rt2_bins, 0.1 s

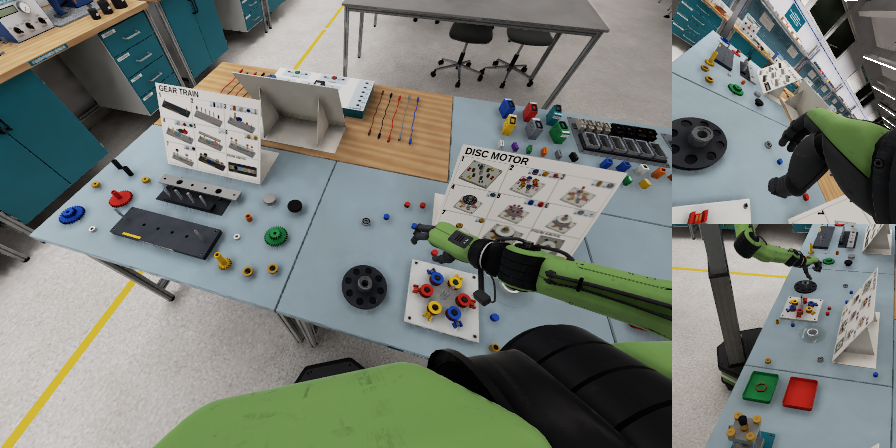R 386 -297 174, 32 5 -94, 78 55 30, 50, tips 15 14 124, 24 80 126, 6 80 125, -10 40 66. Base. Head -10 56. Camera 120 -13 754, 55 -10 -83, -18 -98 0

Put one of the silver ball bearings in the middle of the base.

0 130 127 127 131 125 115 121 128 128 128 128 128 128 128 128 128 128 128 128 128 128 128 128 128
